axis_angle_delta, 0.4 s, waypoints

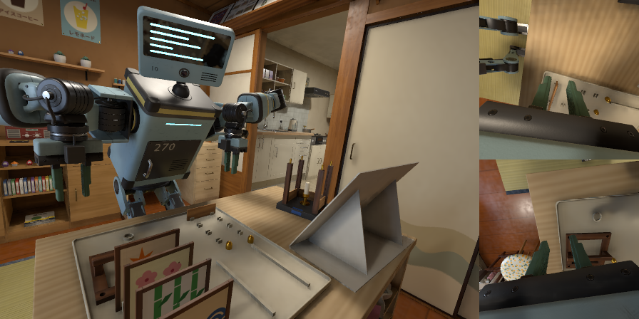R 379 -424 158, 0 0 -100, -2 100 0, 36. L 412 49 161, 0 1 -100, 100 -5 0, 28. Base. Camera 957 -531 360, -64 74 -19, 74 67 9

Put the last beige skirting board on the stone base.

right position: 0.0 0.0 0.0; rotation: 0.99 -0.03 0.10 0.1
left position: 0.1 -11.5 -8.3; rotation: -0.02 0.02 -1.00 3.3
base: 0.0 0.0 0.0
